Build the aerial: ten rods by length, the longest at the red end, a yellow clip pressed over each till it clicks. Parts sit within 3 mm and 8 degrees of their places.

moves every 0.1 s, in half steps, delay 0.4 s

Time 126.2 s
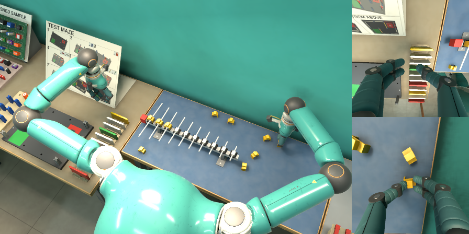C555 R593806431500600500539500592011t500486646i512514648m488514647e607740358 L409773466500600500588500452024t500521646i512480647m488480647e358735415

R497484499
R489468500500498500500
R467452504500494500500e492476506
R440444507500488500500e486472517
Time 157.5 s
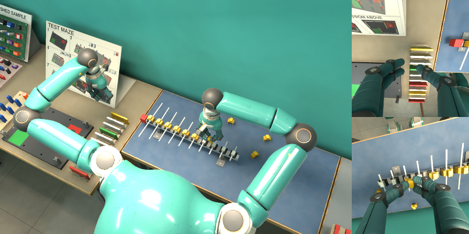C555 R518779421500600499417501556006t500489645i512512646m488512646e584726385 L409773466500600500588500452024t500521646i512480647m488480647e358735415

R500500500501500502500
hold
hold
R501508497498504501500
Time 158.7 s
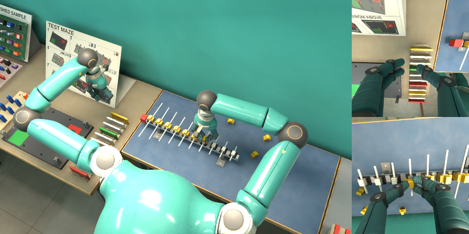C555 R514787425500600499412500547006t500489645i512512646m488512646e580732391 L409773466500600500588500452024t500521646i512480647m488480647e358735415

R501528497e501508502
R502528499
hold
R502518499
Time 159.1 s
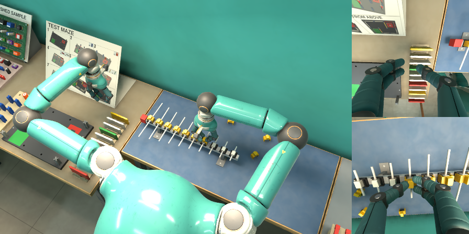C555 R514789425499600500412499547006t500488645i512512646m488512646e581733391 L409773466500600500588500452024t500521646i512480647m488480647e358735415

R501508497
R501498497
R501492497497500499500
R502490499
R500492500t500510496i500491497m500491497
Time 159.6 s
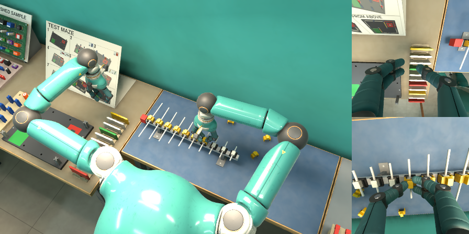C555 R514790425499600500412499547006t500488645i512511645m488512645e581733391 L409773466500600500588500452024t500521646i512480647m488480647e358735415

hold
hold
R502506499t500502499i500498499m500497499
R502508499t500498500i500501500m500501500
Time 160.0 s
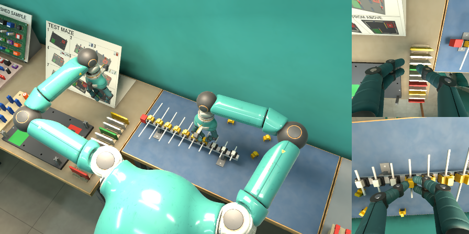C555 R514789425500600498412500547006t500489645i512513647m488513647e580732391 L409773466500600500588500452024t500521646i512480647m488480647e358735415

Rt500492502i500505501m500505501
R502502499t500488503i500508502m500508502
R502484499t500487503i500509501m500509502
R503466501m500508502
R512464512t500495500i500505500m500505500
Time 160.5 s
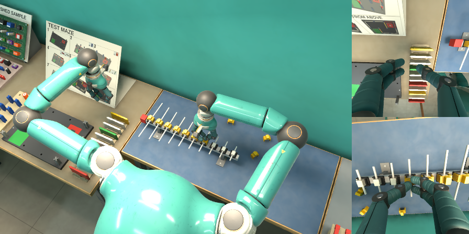C555 R514788425499600499412500547000t500495643i512508645m488509645e580732391 L409773466500600500588500452024t500521646i512480647m488480647e358735415

R528476527i500503500m500503500
R547502547500498500500m500501500
R563524562500496500500e515520495
R570538567502494499500e514526498
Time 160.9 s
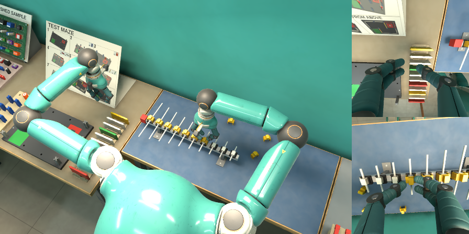C555 R515784425500600499412500547017t500482645i512516646m488516646e580730391 L409773466500600500588500452024t500521646i512480647m488480647e358735415

R568540568502492499500e508526503
R566540569502492499500
R562538569504494498500
R552532562504494498500
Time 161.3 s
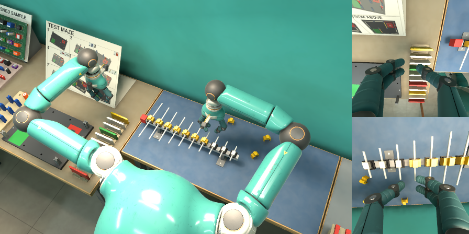C555 R524784434499600498411500546022t500480645i512519646m488519646e582732390 L409773466500600500588500452024t500521646i512480647m488480647e358735415

R542526554502494499500
R529520540
R517514523501498497500
R509506511
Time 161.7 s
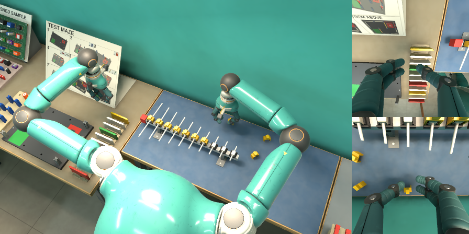C555 R538792449499600499409500541022t500480645i512519646m488519647e583738391 L409773466500600500588500452024t500521646i512480647m488480647e358735415

R503502503502500499500
hold
hold
R499514503
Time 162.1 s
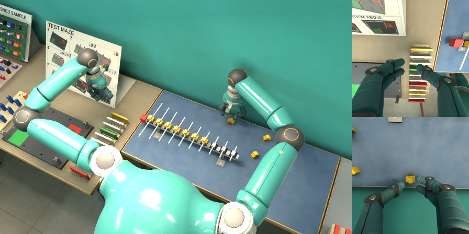C555 R544796458500600499408500538022t500480645i512519646m488519647e580742394 L409773466500600500588500452024t500521646i512480647m488480647e358735415

R501528506
R501534506500498500500
R502530504
R500524500e502506499
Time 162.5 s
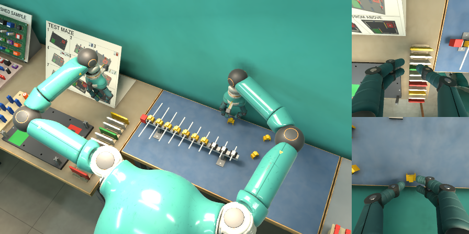C555 R545796458500600500408500538022t500480645i512519646m488519647e581742394 L409773466500600500588500452024t500521646i512480647m488480647e358735415

R499518498t500503500i500496500m500496500
R500510500t500504500m500495500
R500506500t500504500i500496500m500495500
Rt500504500i500496500m500495500
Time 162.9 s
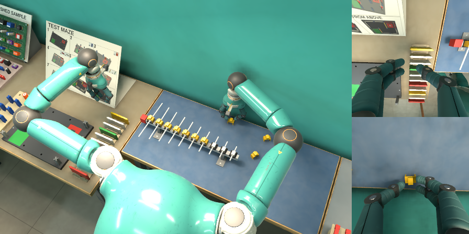C555 R545803460500600500407500538022t500480645i512519646m488519647e580746394 L409773466500600500588500452024t500521646i512480647m488480647e358735415

Rt500504500i500496500m500495500
Rt500504500i500496500m500495500
Rt500501499i500499499m500498499
Rt500505498i500496498m500495498
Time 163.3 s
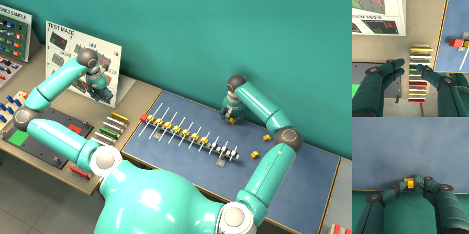C555 R545805459500600500407500538015t500483645i512516646m488515647e581746394 L409773466500600500588500452024t500521646i512480647m488480647e358735415

Rt500509496i500493497m500492496
R500498500t500510496m500491496
R498484496i500494498
R494466492
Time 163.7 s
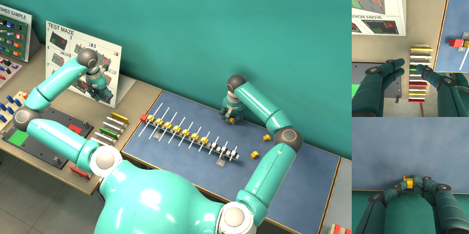C555 R545805459500600500407500538011t500485646i512514647m488513647e581746394 L409773466500600500588500452024t500521646i512480647m488480647e358735415

R484448474501502502500
R471436451
R457432429t500507497i500496499m500492497e522454470
R448436414499500503500i500497499m500493497e523456468
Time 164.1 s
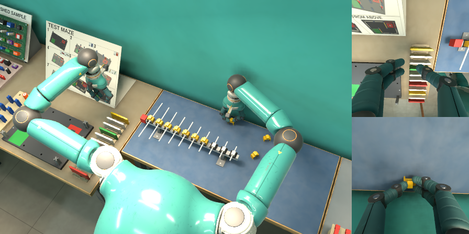C555 R545804459500600500407500538009t500486645i512511645m488513647e581746394 L409773466500600500588500452024t500521646i512480647m488480647e358735415

R444446405i500496499m500492497e521462469
R444460400499502503500t500509496i500495498e516468473
R449472411499502503500m500491496
R457488425
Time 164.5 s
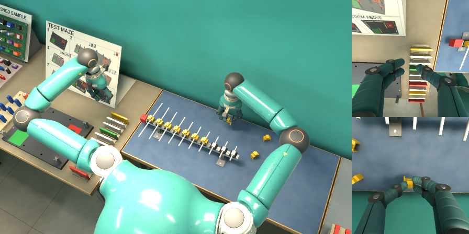C555 R539792449500600501408499538009t500486645i512511646m488513647e584738390 L409773466500600500588500452024t500521646i512480647m488480647e358735415

R469500446499502503500
R481506467t500507497i500496498m500492497
R491506484t500506498i500497499m500493497
hold
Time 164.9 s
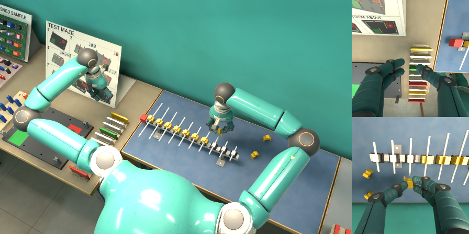C555 R528782429498600502408498539009t500486645i512511646m488513647e588731384 L409773466500600500588500453024t500521646i512480647m488480647e358735415

hold
R500500500498498501500
R500500500
hold
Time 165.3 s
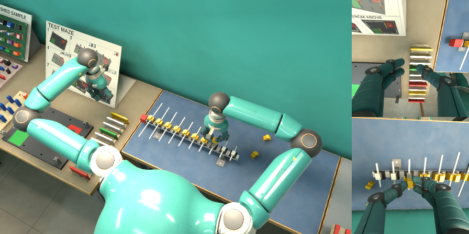C555 R523783421498600502408497540009t500486645i512511645m488513647e589731383 L409773466500600500588500452024t500521646i512480647m488480647e358735415

R500502500
R502510499501498502500
R501516497501496502500
R502518499
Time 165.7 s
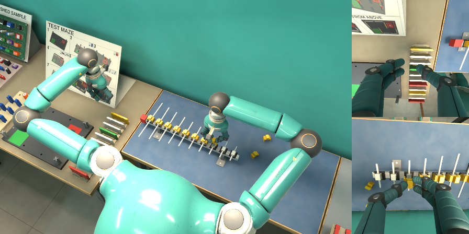C555 R523783421497600501408497539009t500486645i512512646m488513647e589731383 L409773466500600500588500452024t500521646i512480647m488480647e358735415

R502518499
R500518500
R500516500
R500518500
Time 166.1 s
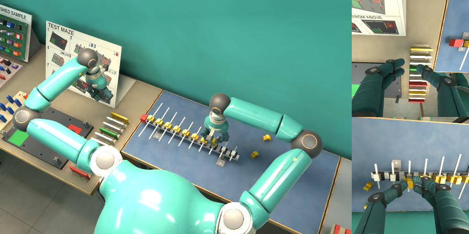C555 R523785421496600501408496538009t500486645i512512646m488513647e589732383 L409773466500600500588500452024t500521646i512480647m488480647e358735415

R500520500
R499522498
R500528500500500500500t500507497i500496499m500492497
R500528500t500508497i500495499m500491497
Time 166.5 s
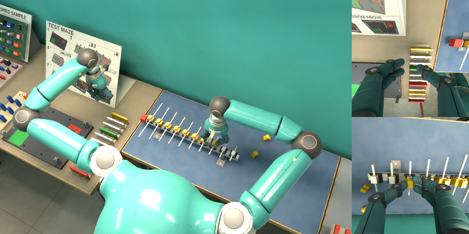C555 R523789421496600501407496538009t500486645i512512646m488513647e590734383 L409773466500600500588500452024t500521646i512480647m488480647e358735415

R500526500t500509497i500495499
R500518500
R500506500e501494497
R500498500
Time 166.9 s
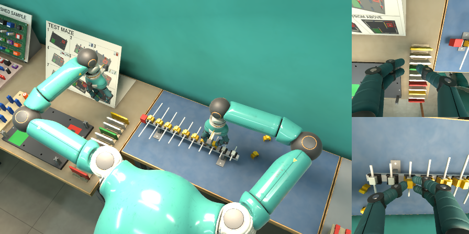C555 R523790421496600502407496538009t500486644i512511645m488513647e590735383 L409773466500600500588500452024t500521646i512480647m488480647e358735415

R500490500
R500490500
hold
Rt500509497i500494498
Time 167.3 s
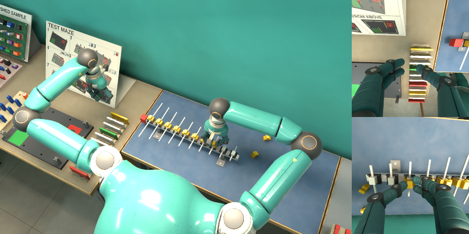C555 R523790421496600502407496538009t500486644i512511645m488513647e590734383 L409773466500600500588500452024t500521646i512480647m488480647e358735415

hold
Rt500504498i500498499m500497499
R500504500t500499500i500501500m500501500
R500508500t500494502i500503501m500504501
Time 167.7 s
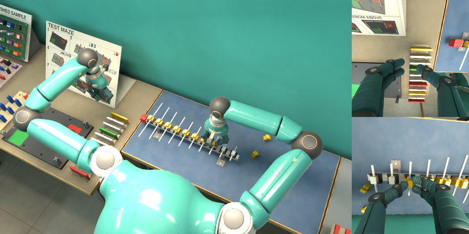C555 R523789420496600502407496538006t500487644i512511646m488510646e590733383 L409773466500600500588500452024t500521646i512480647m488480647e358735415

Rt500493502i500505501m500505501
R500502500t500492502i500505501m500506501
R502484499
R504466500t500492502i500504500m500504500
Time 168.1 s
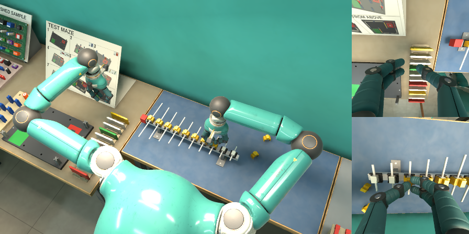C555 R523788421496600502407496538000t500492642i512508645m488507645e590733383 L409773466500600500588500452024t500521646i512480647m488480647e358735415

R517462499500498500500i500505500m500505500
R536472497500492500500t500496501i500505501m500505501
R566490495500478500500
R588508491499464498500
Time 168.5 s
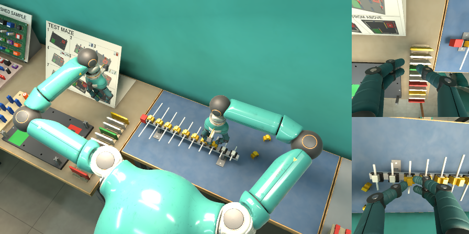C555 R523785421496600502407496538011t500485644i512513646m488513646e590733383 L409773466500600500588500452024t500521646i512480647m488480647e358735415

R599522490499452498500e546522442
R599528490500446496500i500501500
R597534491500442496500
R590538490500442496500
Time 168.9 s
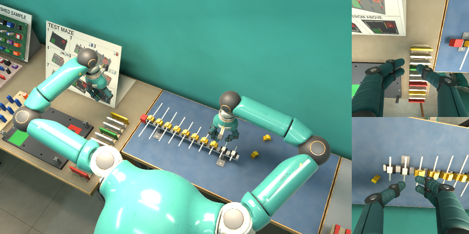C555 R534781420496600501404496527020t500481645i512518646m488518647e594731377 L409773466500600500588500452024t500521646i512480647m488480647e358735415

R575540492503444497500
R557540494503450497500
R533536496501464497500
R515528500499478498500
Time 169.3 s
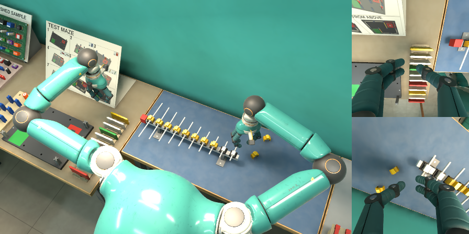C555 R555788418498600499401498487021t500481645i512519647m488519647e604737365 L409773466500600500588500452024t500521646i512480647m488480647e358735415

R504516500
R500506500502496499500
hold
R500498500500500500500
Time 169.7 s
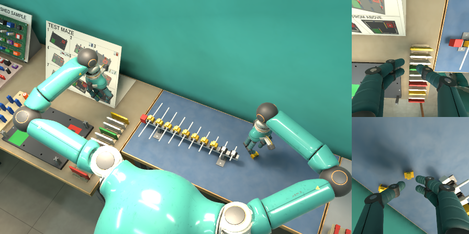C555 R565795417499600500410499457021t500481645i512519647m488519647e608742357 L409773466500600500588500452024t500521646i512480647m488480647e358735415

hold
R500502500
R500516500500498500500e498496501
R501528502500494500500e502506499
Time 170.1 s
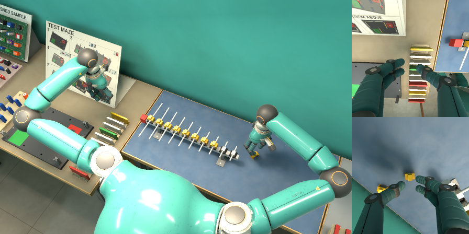C555 R565797417500600500411500454021t500481645i512519647m488519647e609743356 L409773466500600500588500452024t500521646i512480647m488480647e358735415

R501530502e501510502
R500530500500498500500e503514501
R502526499e503512501
R500518500t500503500i500496500m500496500
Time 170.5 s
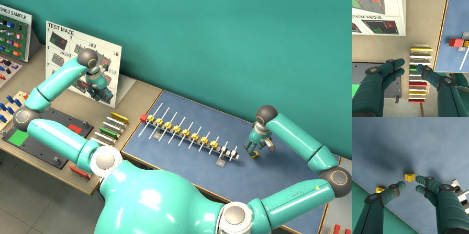C555 R566799417500600500412500453021t500481645i512519647m488519647e609743356 L409773466500600500588500452024t500521646i512480647m488480647e358735415

R500510500t500504500i500495500m500495500
R500506500i500495500m500495500
Rt500504500i500495500m500495500
Rt500504501i500495500m500495500
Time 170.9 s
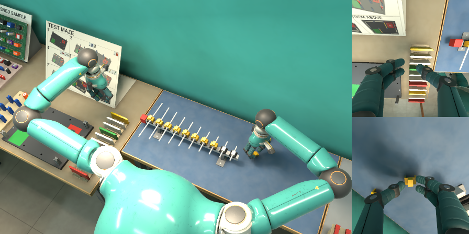C555 R566805417500600500413500451021t500481645i512519647m488518647e609746357 L409773466500600500588500452024t500521646i512480647m488480647e358735415

Rt500499501i500495500m500497500
Rt500503498i500497498m500497498
Rt500507496i500494497m500494497
Rt500511495i500492496m500492496
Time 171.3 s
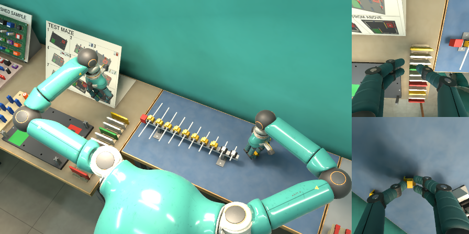C555 R566806417500600500413500451011t500485645i512514647m488513647e609746357 L409773466500600500588500452024t500521646i512480647m488480647e358735415

R500498500
R498484501500502500500
R493468503500508500500
R477452517500524500500
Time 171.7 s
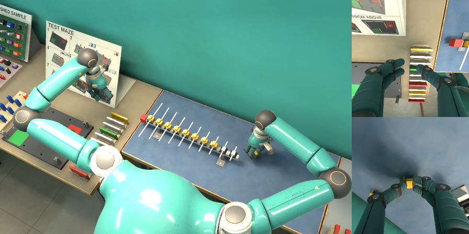C555 R566806417500600500413500451010t500485645i512513647m488513647e609746357 L409773466500600500588500452024t500521646i512480647m488480647e358735415

R459442530500542500500
R438436539498556501500
R425436538498562501500e455462571
R412442518500564500500
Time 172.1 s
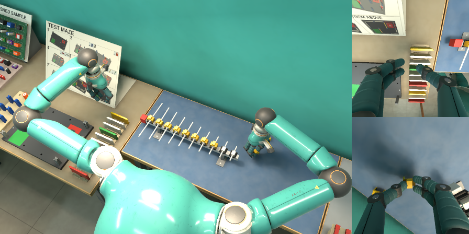C555 R565801418500600500410500456010t500485645i512513647m488513647e609745357 L409773466500600500588500452024t500521646i512480647m488480647e358735415

R406454492500566500500
R418472469500564500500
R436488461498560501500
R458500466498544501500
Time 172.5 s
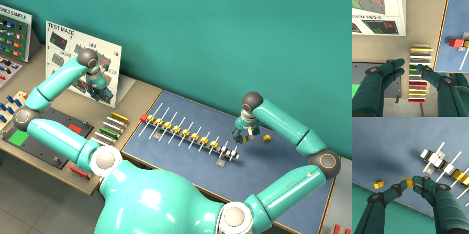C555 R551788425500600500400500496010t500485645i512513647m488513647e602739369 L409773466500600500588500452024t500521646i512480647m488480647e358735415

R476506476498526501500
R488506488
R496502495
R500500500501500502500
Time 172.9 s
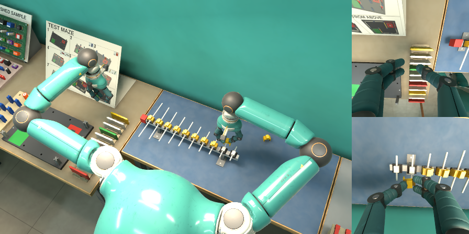C555 R535782419500600500408500539010t500485645i512513647m488513647e595733376 L409773466500600500588500452024t500521646i512480647m488480647e358735415

hold
hold
R499510498502498504500e507498490
R501518497504494509500e513510485
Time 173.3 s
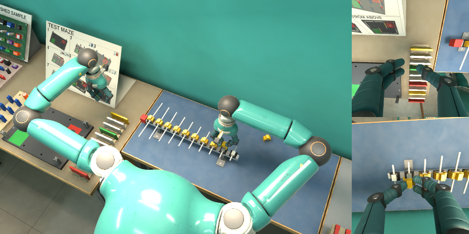C555 R532783416500600500411500546010t500485645i512513647m488513647e595732377 L409773466500600500588500452024t500521646i512480647m488480647e358735415

R501520497e514512487
R502518499e505512498
R500516500e501508502
R498516501
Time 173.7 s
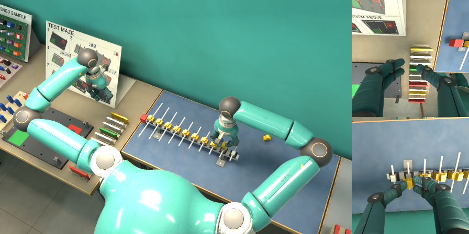C555 R532785416498600501411498545010t500485645i512513647m488513647e595732376 L409773466500600500588500452024t500521646i512480647m488480647e358735415

R500518500
R500520500
R500524500
R500530500500500500500
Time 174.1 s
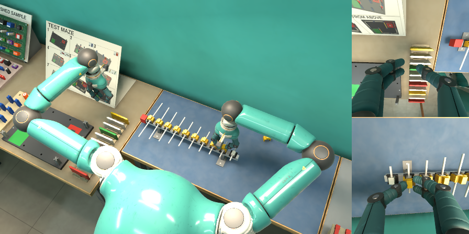C555 R532788416496600502410495544010t500485645i512513647m488513647e597735375 L409773466500600500588500452024t500521646i512480647m488480647e358735415

hold
hold
R499518503
R499508503
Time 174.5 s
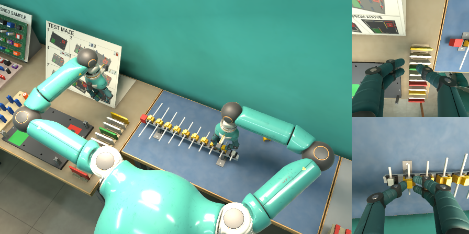C555 R533790416496600503410495544010t500486644i512513647m488513647e597735375 L409773466500600500588500452024t500521646i512480647m488480647e358735415

R499500503
R498492501
R498490501
hold
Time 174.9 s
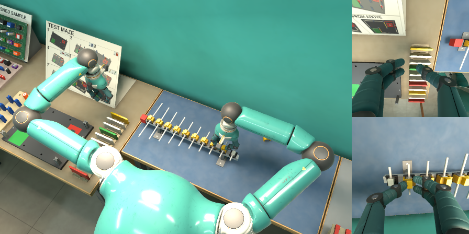C555 R532790416496600503410495544010t500485644i512513646m488513647e597736375 L409773466500600500588500452024t500521646i512480647m488480647e358735415

Rt500510496i500495498
Rm500495498
Rt500508497i500496499m500496499
R499500503t500502499i500499499m500499499
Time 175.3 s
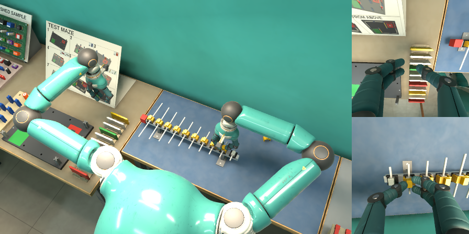C555 R532789416496600502410495544007t500486645i512510646m488510645e597735375 L409773466500600500588500452024t500521646i512480647m488480647e358735415

R499504503t500499500i500501500m500501500
R500502500t500498500i500503500m500503500
R500496500t500498500m500503500
R500480500
R503464501t500497500i500503500m500504500
R519462509500498500500t500498500i500505500m500506501
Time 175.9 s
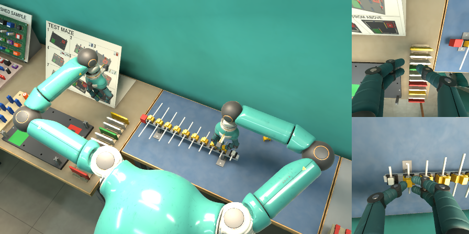C555 R532789416496600502410495544008t500485645i512510645m488509645e597735375 L409773466500600500588500452024t500521646i512480647m488480647e358735415

R543474518500496500500t500498500i500505501
R572498529499488498500i500504501m500504501e520504471
R593518537499478498500
R604528541498472496500i500502500
